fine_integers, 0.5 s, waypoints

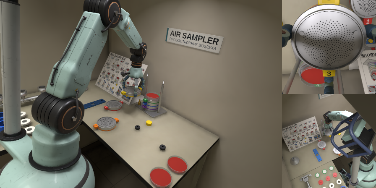R 478 62 157, 0 2 -100, 72 69 1, 111, tips 0 -64 147, 55 32 147, -55 32 147. Base. Camera -297 -462 586, 77 47 -43, 56 -82 10
47765,6196,15705,-12320,-28837,-226,11091,0,-6368,14709,5493,3160,14722,-5487,3157,14736,0,0,0

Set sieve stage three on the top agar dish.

55181,-104,15015,-12159,-28929,-155,9594,0,-4769,14722,3467,1807,14721,-3411,2021,14712,-4,-14,0
